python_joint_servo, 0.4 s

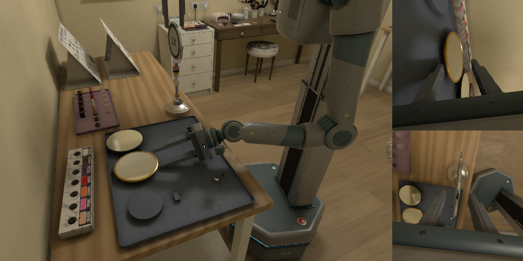R joints 118 29 -112 112 -70 74 150, 534 -107 392, 0 0 -100, -96 -27 0, 50. L joints -10 10 -6 106 -22 -25 -58, 611 280 55, 95 7 -29, 29 2 96, 61. Torso joints 844. Base. Camera 561 920 614, -9 -81 -58, -99 11 0
right.servo_j([2.065, 0.498, -1.963, 1.960, -1.217, 1.288, 2.622])
right.gripper.move(0.050)
left.servo_j([-0.178, 0.171, -0.111, 1.847, -0.388, -0.431, -1.013])
left.gripper.move(0.061)
torso.move(0.844)
base.move(0.000, 0.000, 0.000)

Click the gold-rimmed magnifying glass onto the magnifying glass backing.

left.servo_j([-0.162, 0.164, -0.111, 1.821, -0.394, -0.422, -1.012])
